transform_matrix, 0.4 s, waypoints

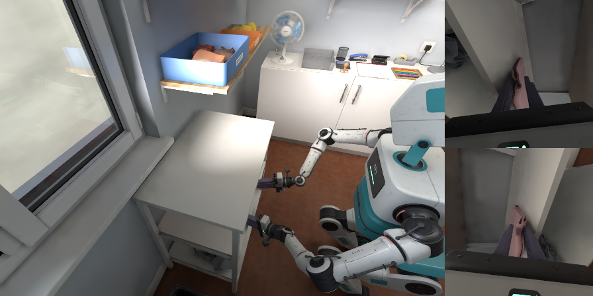R 618 -121 492, 94 18 -28, -27 -6 -96, 30. L 636 118 492, 92 -27 -28, 26 -8 96, 30. Base. Camera 485 739 1545, 28 -70 -66, -94 -35 -2
right matrix: 0.192 -0.272 0.943 0.618 -0.981 -0.056 0.184 -0.121 0.002 -0.961 -0.277 0.492; gripper: 0.030
left matrix: 0.286 0.265 0.921 0.636 0.958 -0.079 -0.275 0.118 0.000 0.961 -0.276 0.492; gripper: 0.030
base: 0.000 0.000 0.000

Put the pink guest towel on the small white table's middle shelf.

right matrix: 0.192 -0.272 0.943 0.615 -0.981 -0.055 0.184 -0.122 0.002 -0.961 -0.278 0.493
left matrix: 0.286 0.264 0.921 0.632 0.958 -0.080 -0.275 0.119 0.001 0.961 -0.276 0.493
